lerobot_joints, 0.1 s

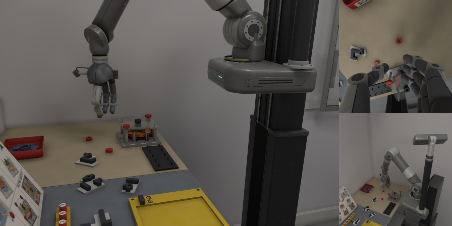R joints -6 40 -25 110 17 42 58, 552 -129 135, 0 0 -100, -27 -96 0, 35, tips 0 -30 176, 30 27 178, 0 29 179, -30 27 178. Torso joints 873. Base. Camera 500 1081 467, -16 -95 -28, -99 16 2
{"j1.pos": -5.9, "j2.pos": 40.2, "j3.pos": -25.2, "j4.pos": 110.4, "j5.pos": 17.4, "j6.pos": 41.6, "j7.pos": 57.8, "grip.pos": 23, "thumb_x.pos": 0.0, "thumb_y.pos": -29.6, "thumb_z.pos": 175.6, "index_x.pos": 30.3, "index_y.pos": 27.4, "index_z.pos": 177.6, "middle_x.pos": 0.0, "middle_y.pos": 28.5, "middle_z.pos": 178.6, "ring_x.pos": -30.3, "ring_y.pos": 27.3, "ring_z.pos": 178.1, "t1.pos": 872.7, "forward.pos": 0.0, "left.pos": 0.0, "turn_left.pos": 0.0}

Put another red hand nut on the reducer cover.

{"j1.pos": 0.6, "j2.pos": 40.9, "j3.pos": -18.1, "j4.pos": 106.4, "j5.pos": 9.2, "j6.pos": 41.9, "j7.pos": 36.2, "grip.pos": 23, "thumb_x.pos": 0.0, "thumb_y.pos": -29.6, "thumb_z.pos": 175.6, "index_x.pos": 30.3, "index_y.pos": 27.5, "index_z.pos": 177.5, "middle_x.pos": 0.0, "middle_y.pos": 28.1, "middle_z.pos": 178.5, "ring_x.pos": -30.3, "ring_y.pos": 26.7, "ring_z.pos": 177.6, "t1.pos": 872.6, "forward.pos": 0.2, "left.pos": -0.1, "turn_left.pos": 0.0}
